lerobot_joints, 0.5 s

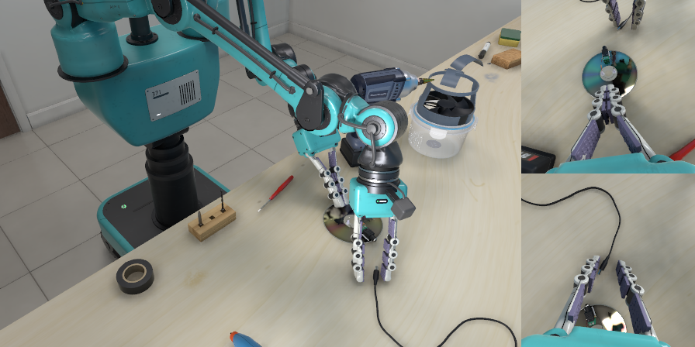R joints -11 80 111 -17 76 56, 847 -100 783, 29 -24 -93, -68 -74 -2, 34. L joints -16 56 159 -4 47 5, 694 2 781, 67 -14 -73, -21 -98 0, 0. Torso joints 130. Camera 1045 -560 1378, -56 53 -64, 69 72 0
{"right_j1.pos": -10.6, "right_j2.pos": 79.8, "right_j3.pos": 111.1, "right_j4.pos": -17.3, "right_j5.pos": 75.9, "right_j6.pos": 55.6, "right_grip.pos": 29, "left_j1.pos": -15.9, "left_j2.pos": 56.0, "left_j3.pos": 159.1, "left_j4.pos": -3.6, "left_j5.pos": 46.9, "left_j6.pos": 5.4, "left_grip.pos": 0, "t1.pos": 130.1}

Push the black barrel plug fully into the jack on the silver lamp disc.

{"right_j1.pos": -10.7, "right_j2.pos": 79.6, "right_j3.pos": 111.0, "right_j4.pos": -17.2, "right_j5.pos": 75.9, "right_j6.pos": 55.6, "right_grip.pos": 29, "left_j1.pos": -15.9, "left_j2.pos": 55.9, "left_j3.pos": 159.0, "left_j4.pos": -3.6, "left_j5.pos": 47.0, "left_j6.pos": 5.4, "left_grip.pos": 0, "t1.pos": 129.9}
